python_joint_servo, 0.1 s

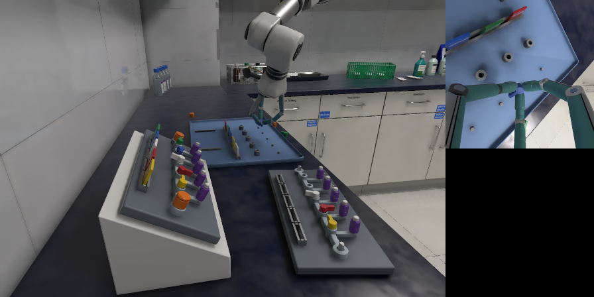R joints 97 74 -121 101 -117 91 22, 377 -561 63, -16 -54 -82, -96 -9 25, 6, tips 0 -10 197, 8 5 198, -8 5 198. Torso joints 441. Base. Camera 883 165 326, -41 -83 -38, -89 45 -2
arm.servo_j([1.688, 1.288, -2.104, 1.755, -2.050, 1.588, 0.393])
arm.gripper.move(0.006)
arm.move_thumb(0.000, -0.010, 0.197)
arm.move_index(0.008, 0.005, 0.198)
arm.move_middle(-0.008, 0.005, 0.198)
torso.move(0.441)
base.move(0.000, 0.000, 0.000)

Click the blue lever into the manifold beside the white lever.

arm.servo_j([1.665, 1.205, -2.024, 1.785, -1.920, 1.566, 0.534])
arm.gripper.move(0.029)
arm.move_thumb(0.000, 0.011, 0.188)
arm.move_index(-0.022, -0.014, 0.181)
arm.move_middle(0.022, -0.012, 0.182)
